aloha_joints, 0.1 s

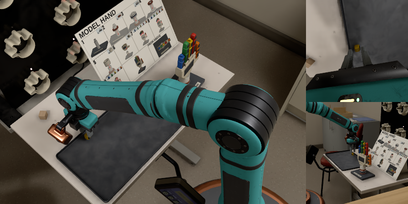R joints 4 5 115 0 60 -87, 654 -45 46, 0 0 -100, -99 12 0, 25. Camera 155 405 1089, 26 -52 -81, -90 -44 -1
[0.074, 0.085, 2.014, -0.002, 1.041, -1.524, 0.23]

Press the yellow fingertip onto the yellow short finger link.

[0.074, 0.093, 2.026, -0.002, 1.022, -1.515, 0.23]
